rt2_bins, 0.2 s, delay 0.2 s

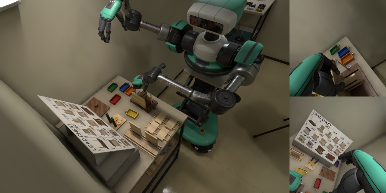R 472 -281 1299, 0 0 -100, 100 0 0, 96, tips 15 -12 123, 21 106 124, 4 106 125, -13 107 122, -28 104 102. L 437 -205 945, 1 -5 -100, -5 100 -5, 9, tips 15 -29 124, 15 -65 125, 7 -42 70, -10 -41 64, -21 -39 56. Base. Camera 862 297 1672, -41 -48 -78, -67 74 -9

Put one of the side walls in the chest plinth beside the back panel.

0 128 128 128 128 128 128 0 128 128 128 128 128 128 128 128 128 128 128 128 128 128 128 128 128 128 128 128 128 228 128 128 128 128 128 128 128 128 129 128 128 128 128 128 128 128 128 128
